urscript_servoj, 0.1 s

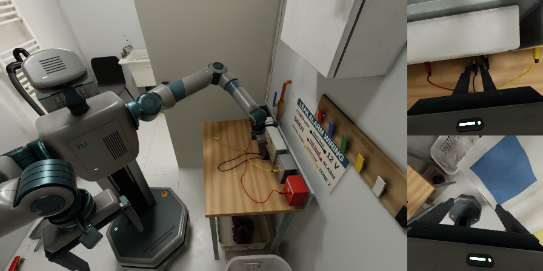R joints 115 30 -89 108 -65 95 -100, 512 -101 349, 0 0 -100, 0 -100 0, 128. L joints 47 95 -69 105 76 -62 67, 418 689 28, 13 16 -98, 79 -62 0, 30. Torso joints 622. Base. Camera 816 -8 848, -60 44 -66, 65 76 -8
servoj([2.0124, 0.5243, -1.5604, 1.8920, -1.1348, 1.6655, -1.7499]) # right
rq_move(0) # right
servoj([0.8212, 1.6659, -1.2114, 1.8266, 1.3245, -1.0886, 1.1741]) # left
rq_move(196) # left
set_torso([0.622])
set_base([0.000, 0.000, 0.0000])

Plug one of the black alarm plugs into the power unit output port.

servoj([0.8080, 1.6554, -1.2229, 1.8176, 1.3123, -1.0661, 1.1816]) # left
